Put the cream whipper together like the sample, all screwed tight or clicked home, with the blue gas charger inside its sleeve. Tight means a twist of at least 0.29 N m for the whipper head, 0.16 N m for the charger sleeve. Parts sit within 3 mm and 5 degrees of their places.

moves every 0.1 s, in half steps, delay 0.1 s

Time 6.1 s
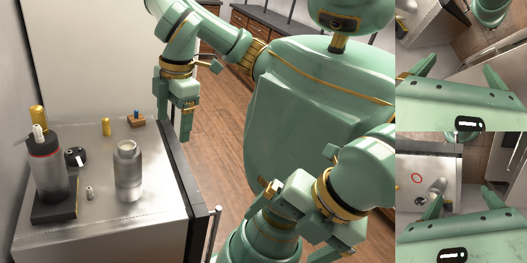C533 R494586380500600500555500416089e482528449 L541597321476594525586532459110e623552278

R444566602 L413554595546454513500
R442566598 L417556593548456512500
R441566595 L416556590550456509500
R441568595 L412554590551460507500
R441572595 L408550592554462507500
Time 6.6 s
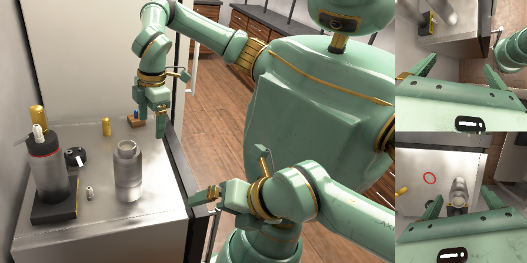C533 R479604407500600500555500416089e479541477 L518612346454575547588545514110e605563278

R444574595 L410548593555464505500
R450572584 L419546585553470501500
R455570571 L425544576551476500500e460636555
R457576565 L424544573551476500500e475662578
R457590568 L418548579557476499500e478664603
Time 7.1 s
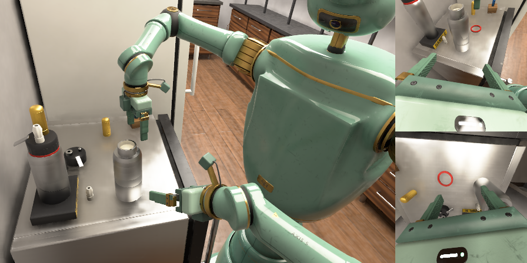C533 R466624429501600500555500416089e484553496 L496625370439549562579527555110e587589287

R464600565 L415546584555478498500e477646626
R472606551 L416542583546484497500e472612630
R483594532 L429532569532488498500
R492570514 L448522548516494500500
R496540502 L470512527
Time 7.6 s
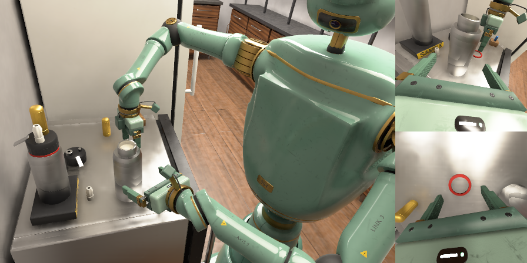C533 R459650442501600501555500416089e487563501 L475635391431526568570499571110e578620316

R498516499 L487504511
hold
hold
hold
hold
R501520503500500500496 L481510521
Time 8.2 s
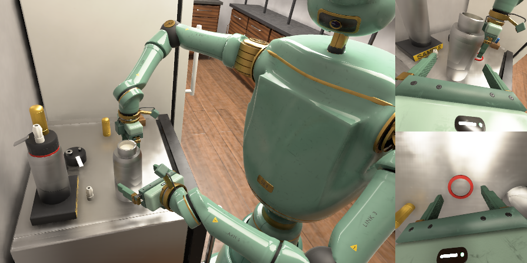C533 R458654442500600501555500416089e486564499 L472636393431525568570499571110e575620321

R500540504 L459518541
R500542504 L451520548
R502530501 L454518542
R503514499 L463514531
L472510523500498500500
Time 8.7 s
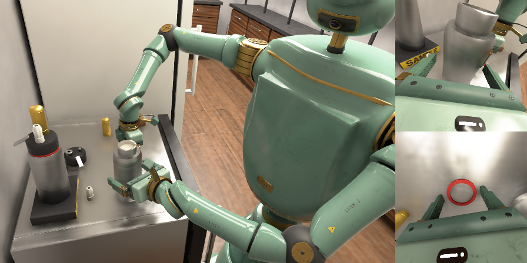C533 R458662443500600501555500416085e484567497 L462641403431525568570499571110e567619332

L485506514
hold
hold
L501500498
hold
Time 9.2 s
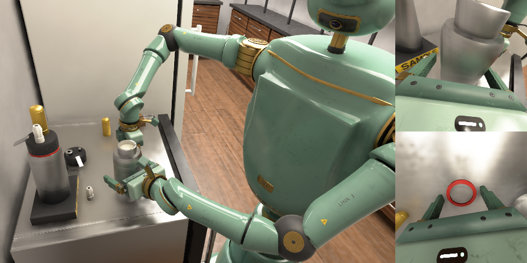C533 R458662443500600501555500416085e484567497 L460642405431525568570499572110e564618337

L500500500500500500460
L500500500500500500460
L501498498500500500460
L501498498500500500460
L501498498500500500490
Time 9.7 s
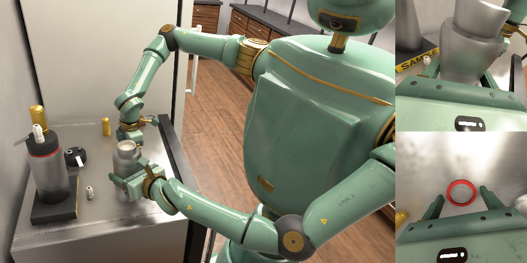C533 R458662443500600501555500416085e484567497 L459642405431525568570499572078e564618337

L501498498500500500490
L501498498500500500490
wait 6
R501498498
hold
hold
hold
R500498500500500500460
R500498500500500500460
R502498501500500500460
R502500501500500500490
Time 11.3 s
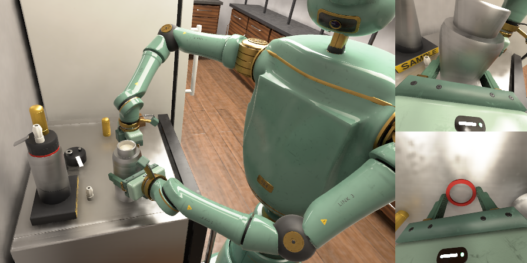C533 R458662443500600501555500416067e484567497 L459642405431525568570499572078e564618337

R502500501500500500490
R501498498500500500490
hold
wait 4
R503464499
R504426498500504500500
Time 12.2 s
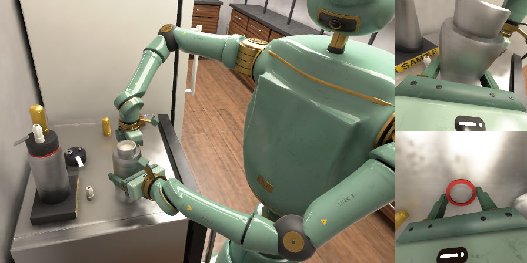C533 R458661443500600501555500416067e484567497 L459642405431525568570499572078e564618337

R504396493500514500500e517464526 L502498501
R504380486500522500500
R504374474500526500500
R507376465501528498500
R511380446501528498500
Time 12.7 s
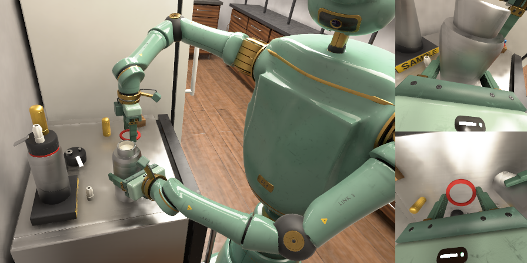C533 R459632438499600500540500408067e488559503 L459642405431525568570499572078e564618338

R515390428501526498500
R518410406501526498500e467446427
R520434391500526500500
R518468387499526502500
R517498394500524500500
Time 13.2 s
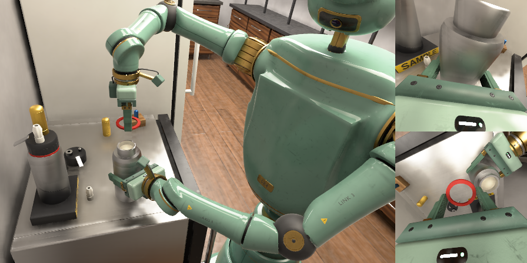C533 R463608415500600501516501401067e481547488 L459642405431525568570499572078e564618338

R511520423498516499500
R506528455497508501500
R502520480497504501500
R501508494
hold
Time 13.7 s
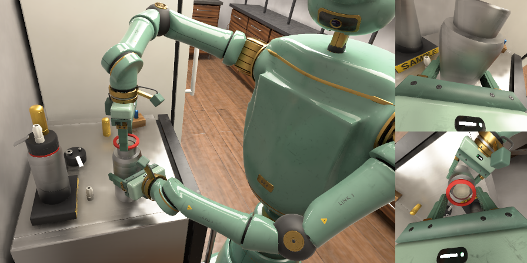C533 R464613400500600501505500400067e476547471 L459642405431525568570499572078e564618338

hold
hold
R502502501
R502506501
R502510501
R500510500
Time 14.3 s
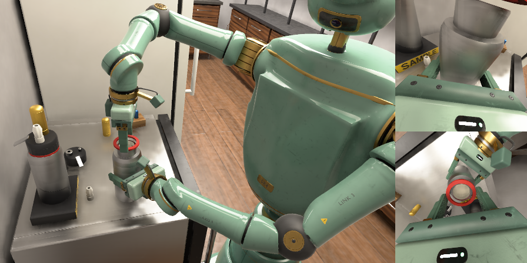C533 R465614400500600500505500400067e476548471 L459642405431525568570499572078e564618338

R500510500
R503510499
R503510499
R500512500
R500510500
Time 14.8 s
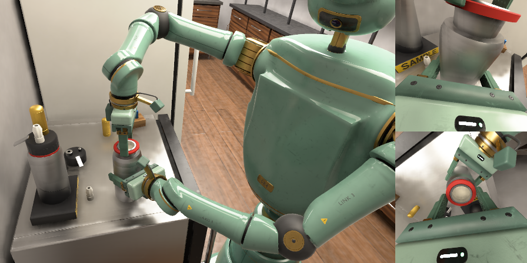C533 R464617400500600500505500400067e475549471 L459642405431525568570499572078e564618338

R499510502
R499512502
R500512500
R500510500
hold
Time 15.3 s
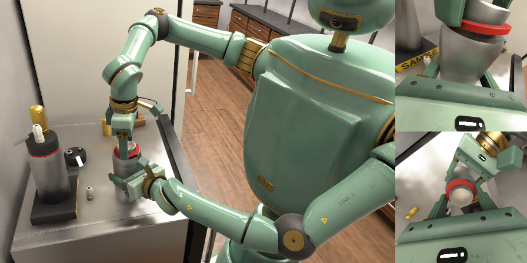C533 R464620400500600500505500400067e475551471 L459642405431525568570499572078e564618338

hold
hold
R502502501500500500516
R502500501
R500498500
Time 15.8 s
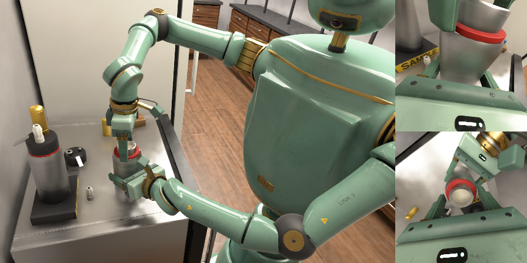C533 R464621400500600500505500400083e475551471 L459642405431525568570499572078e564618338

hold
hold
hold
R502496501
R496474507
R485450514500504500507
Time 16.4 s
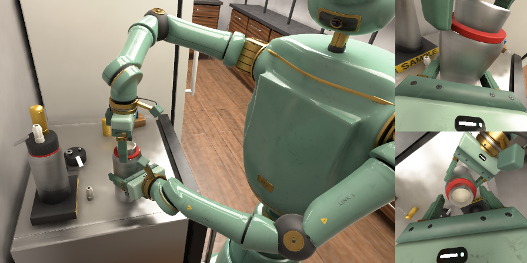C533 R464620400500600500506500400083e475551471 L459642405431525568570499572078e564618338

R457452530500516500500
R428472548500530500500
R407510559500538500500
R401544560502540501500
R406568560502540501500
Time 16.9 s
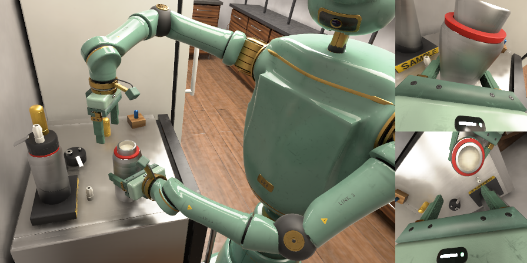C533 R447615411501600500483500402090e477549477 L460642405431525568570499572078e564618338

R414578558501542503500
R418588556501542503500
R419594550499542502500
R423588547499540502500
R426574547501536503500
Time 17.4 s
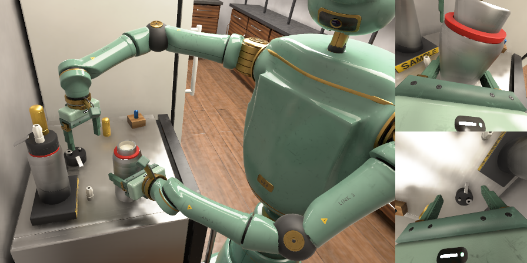C533 R424637426501600500447501415090e475561475 L460642405431525568570499572078e564618338

R440554539501526503500
R458534524501516503500
R477516512
R492506502
hold
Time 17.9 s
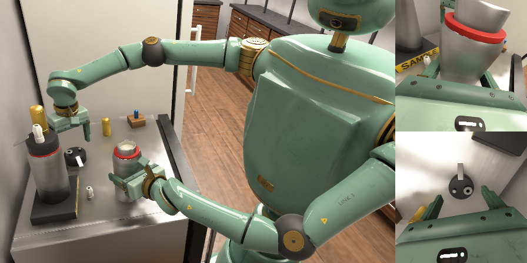C533 R412647433501600500433501426090e474571466 L459642405431525568570499572078e564618338

hold
R501526503500500500496
R500550504
R501552503
R503536499
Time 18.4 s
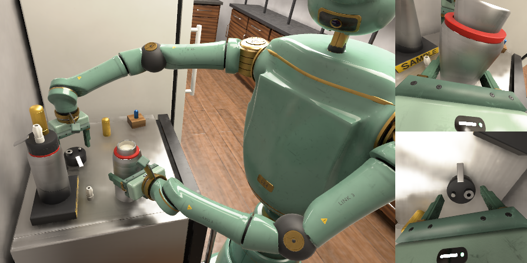C533 R412656434501600500433501426086e474576462 L459642405431525568570499572078e564618338

R503520499
hold
R500498500
R500496500499500502460
R500498500500500500460
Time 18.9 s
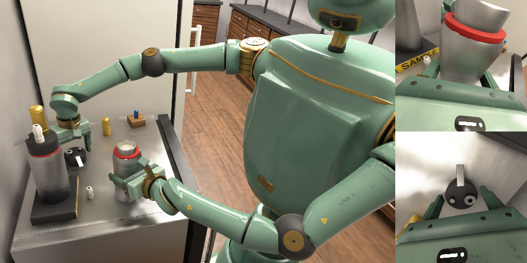C533 R412658434501600500433501426086e474578462 L459642405431525568570499572078e564618338

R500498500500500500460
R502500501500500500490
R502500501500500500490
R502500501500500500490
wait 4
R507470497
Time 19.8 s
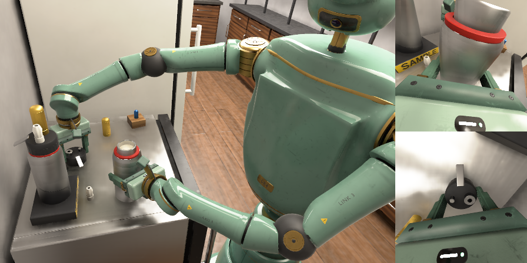C533 R412658434500600500433500426068e474578462 L459642405431525568570499572078e564618338

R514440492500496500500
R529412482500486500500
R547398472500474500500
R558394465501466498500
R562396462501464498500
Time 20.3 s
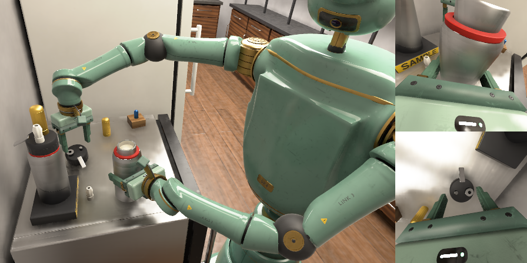C533 R418642430499600500441500419069e474566472 L459642405431525568570499572078e564618338

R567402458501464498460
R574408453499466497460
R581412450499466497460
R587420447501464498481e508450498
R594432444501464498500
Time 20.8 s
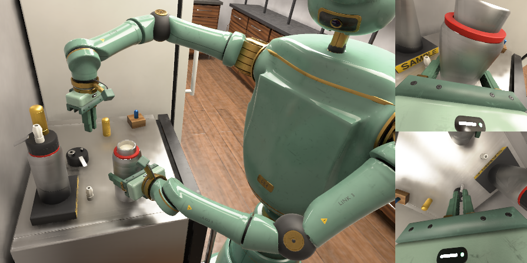C533 R436617418499600500470500405009e477552478 L459642405431525568570499572078e564618338

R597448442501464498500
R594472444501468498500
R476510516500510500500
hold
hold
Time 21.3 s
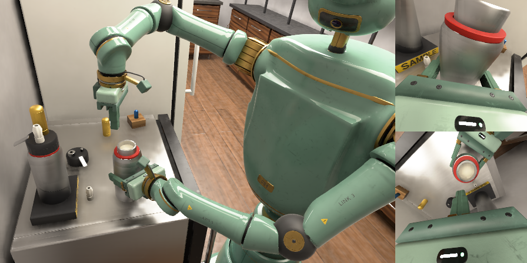C533 R452607408498600501490501401000e478545476 L460642405431525568570499572078e564618338

hold
hold
R481524512500514500540
R457554530500532500540
R435576543498546499540
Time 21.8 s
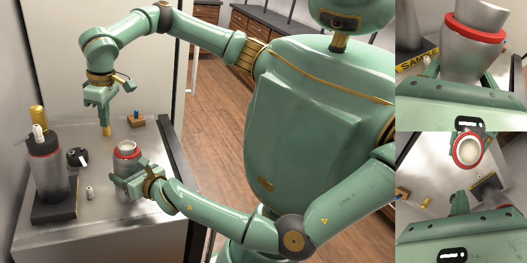C533 R446610412499600500481500402009e477547478 L460642405431525568570499572078e564618338

R423586547498554499540
R417588553500556500540
R419586554502556501500
R425582548499552502500
R434576540499546502500
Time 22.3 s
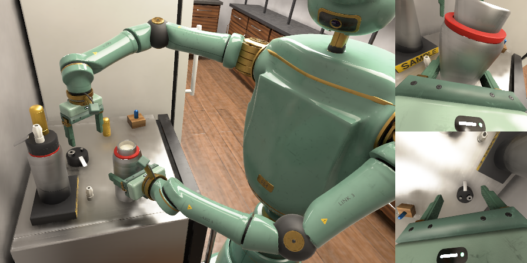C533 R426632425501600501438501421089e475560475 L460642405431525568570499572078e564618337

R452560530501534503500
R468542518501518503500
R483522509499508502500
hold
hold
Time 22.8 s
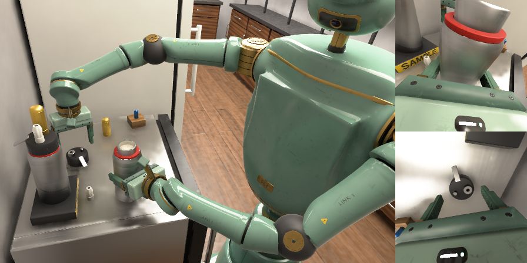C533 R415647432501600500420501440089e474570468 L460642405431525568570499572078e564618338

hold
R499526502502500501497
R495550504
R496552502
R497538501
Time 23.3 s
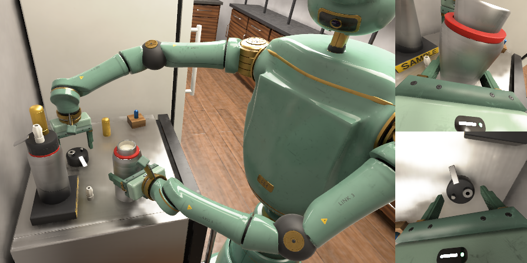C533 R414654433501600501420501440086e474573466 L460642405431525568570499572078e564618338

R500520500499500502500
hold
hold
hold
R500500500500500500460
R500500500500500500460
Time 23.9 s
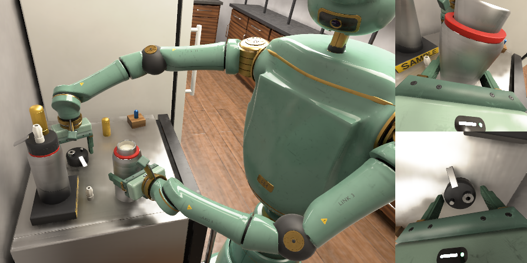C533 R414658433500600501420500440086e474576464 L460642405431525568570499572078e564618338

R502498501500500500460
R502498501500500500490
R500498500500500500490
R501498498499500502490
hold
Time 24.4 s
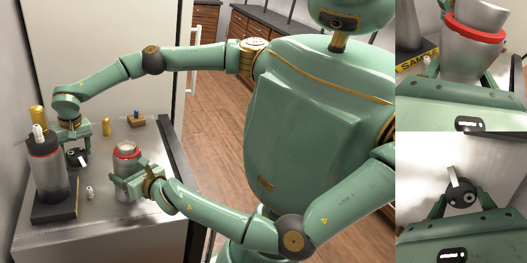C533 R413658433500600501420501440068e474577463 L460642405431525568570499572078e564618338

R502498501500500500500
hold
hold
hold
R507472497
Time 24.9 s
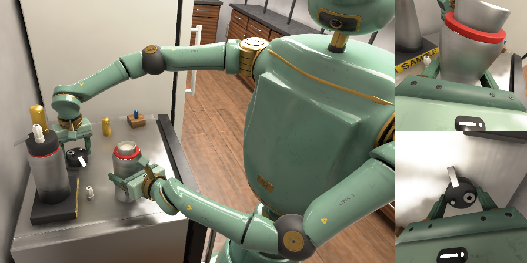C533 R414658433500600500420500440068e474576464 L459642405431525568570499572078e564618338

R514444492500496500500
R530420481500480500500
R548408470500464500500
R564400463501456498500
R571400459499454497500
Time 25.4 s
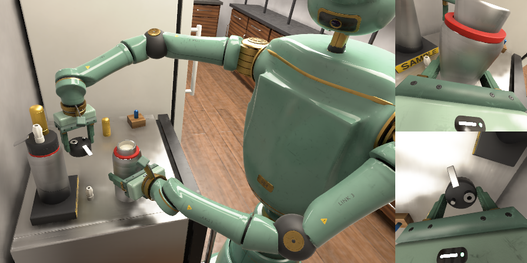C533 R421640428499600501432500427068e474566472 L459642405431525568570499572078e564618338

R572404457499452497500
R572408457501452498500
R574410453501452498500
R577416453501454498500
R583424450501454498500
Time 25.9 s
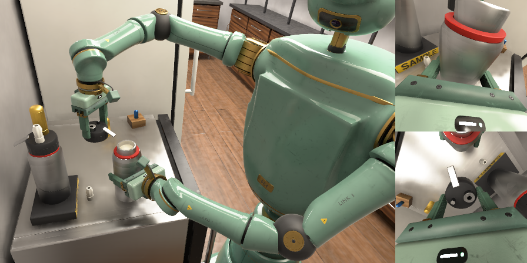C533 R440616416499600500469500405068e477552479 L459642405431525568570499572078e564618338

R588438445501452498500
R587464444499456497500e501470475
R579490449499462497500
R559510463501474498500
R540520475500486500500
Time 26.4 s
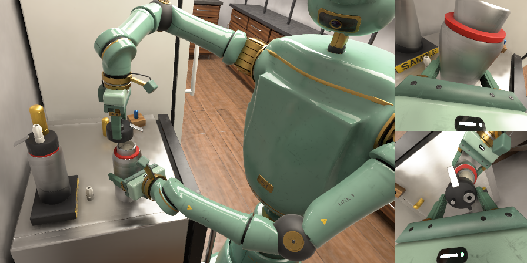C533 R461606403499600501507501400068e477544474 L459642405431525568570499572078e564618338

R521514489498494499500
R508504498
hold
hold
R501498498500498500500
R499502497500486500500
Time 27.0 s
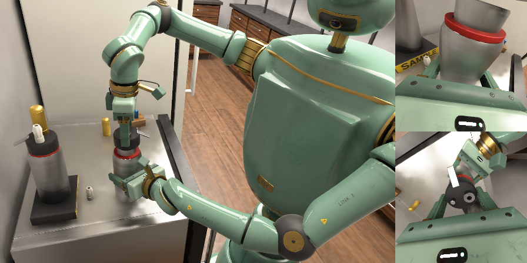C533 R465609401500600500511500401068e477545472 L459642405431525568570499572078e564618338

R499506497500476500500
R499508497500472500500
R501510498499472502500
R502510501499474502500
R502510501500474500500
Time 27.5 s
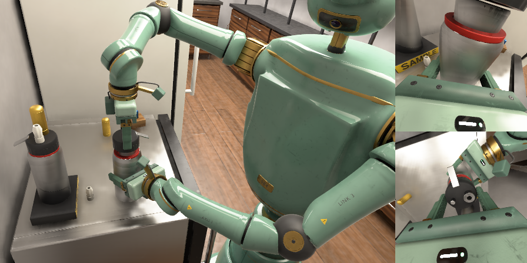C533 R465611400500600500531500405068e476546471 L459642405431525568570499572078e564618338

R503510499500478500500
R503510499
R502510501
R500506500500500500500
hold
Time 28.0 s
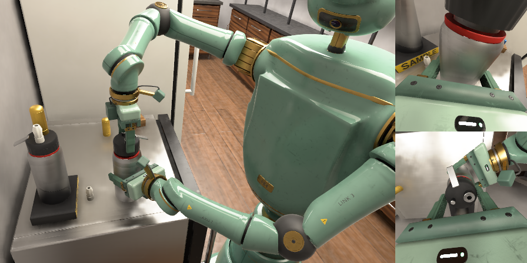C533 R465614400499600500544500410068e476547471 L459642405431525568570499572078e564618337

hold
R501504498500544500500
R501504498500588500500
R500504500500606500500
R500502500498608499500
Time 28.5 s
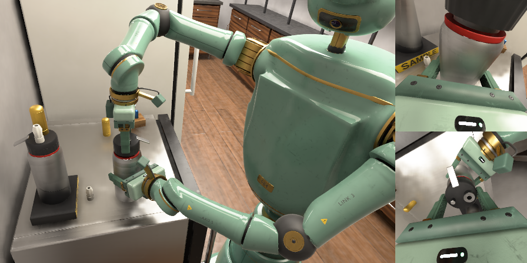C533 R465614400499600501505501400068e476547471 L459642405431525568570499572078e564618338

R500502500498608499500
R501502498498608499500
R499502497500610500500
R499502497498610499500
R501504498497608501500
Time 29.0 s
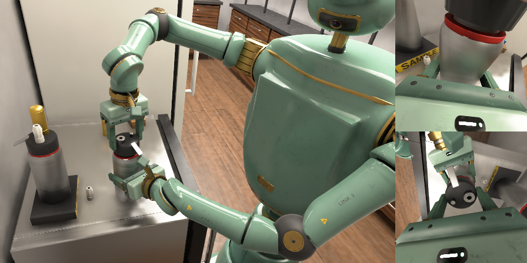C533 R464614400500600501419501441068e475551471 L459642405431525568570499572078e564618338

R500504500499608502500
R500504500500608500500
R498504499500608500500
R500504500499608502500
R500504500499610502500
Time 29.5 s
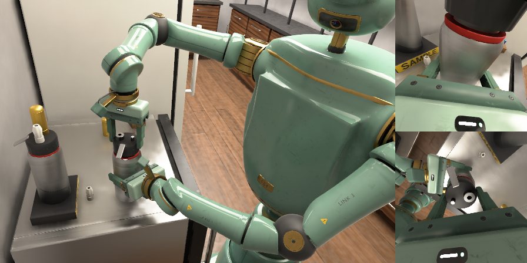C533 R464614400500600500406500535068e475554471 L459642405431525568570499572078e564618338

R500504500499608502500e499510502
R500502500499608502500
R500502500500608500500
R498502499500610500500
R499502497500610500500
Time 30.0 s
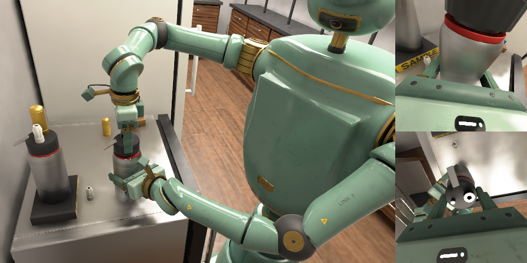C533 R463614400500600500479500598068e475558472 L459642405431525568570499572078e564618337

R501502498499608502500
R501502498499608502500
R500502500497608501500
R500502500498608499500
R499502497498610499500
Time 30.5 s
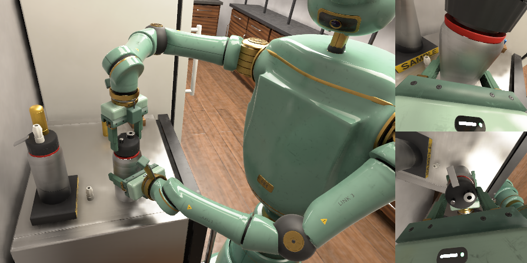C533 R464614401499600500570500571068e474562472 L459642405431525568570499572078e564618337

R499502497499608502500
R501502498499608502500
R501502498499608502500
R499502497499606502500
R499502497499590502500
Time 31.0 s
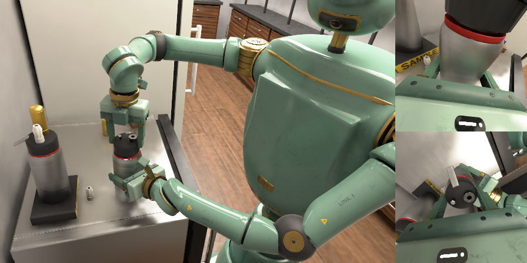C533 R465614401499600501598501480068e474567471 L460642405431525568570499572078e564618337

R500502500497576501500
R500502500499566502500e505554491
R501502498500546500500e506562485
R501502498500524500500
hold
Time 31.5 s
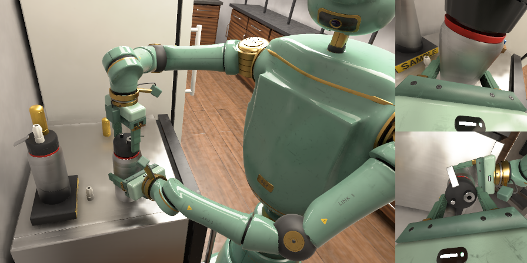C533 R465614400500600501571501430068e475577469 L460642405431525568570499572078e564618338

hold
R500498500
hold
hold
hold
hold
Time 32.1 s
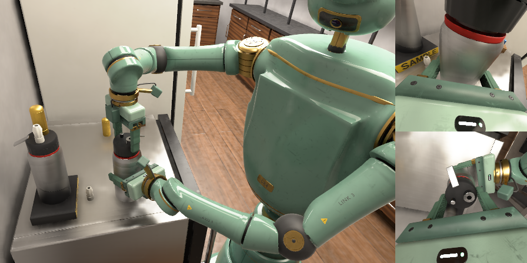C533 R465614400500600501570501429068e475578469 L460642405431525568570499572078e564618338

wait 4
R502498501500500500515
hold
hold
hold
R500494500500486500500
R498480499499450502500
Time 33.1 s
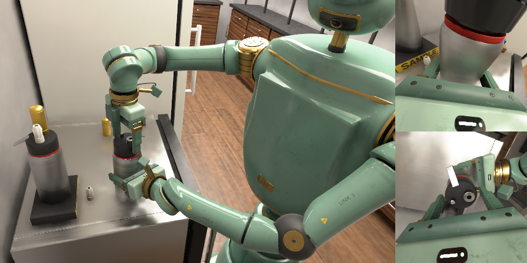C533 R465614401500600501570501429083e475577469 L460642405431525568570499572078e564618338

R498472499499416502500
R500480500500396500500
R502492501500388500500
R502498501500384500500
R502498501500384500500
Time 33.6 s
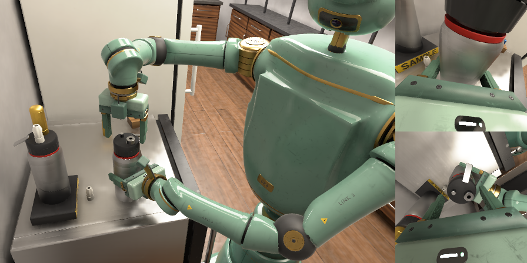C533 R464610401499600500600501497083e474570470 L460642405431525568570499572078e564618338

R500498500500384500500
R500498500502384501500
R502498501502384501500
R502498501500386500500
R500498500500386500500
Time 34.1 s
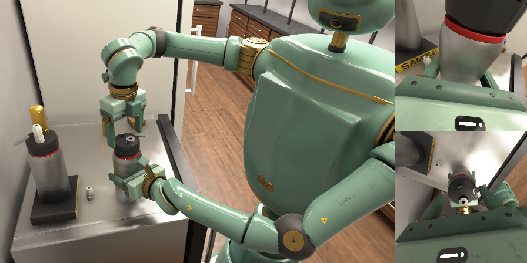C533 R463610401499600500550500587083e474564471 L460642405431525568570499572078e564618338

R500498500500384500500
R503498499500384500500
R502500501500384500500
R502500501500384500500
R502498501500386500500
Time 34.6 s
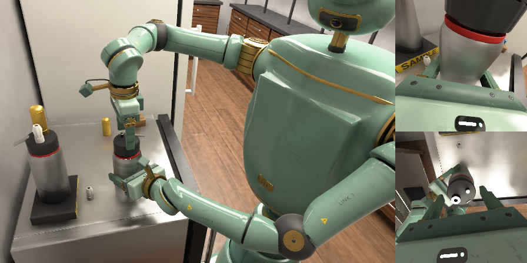C533 R463610400500600500447500585083e474559472 L460642405431525568570499572078e564618338

R502498501500386500500
R500498500500384500500
R500498500500384500500
R501498498500384500500
R503498499500384500500
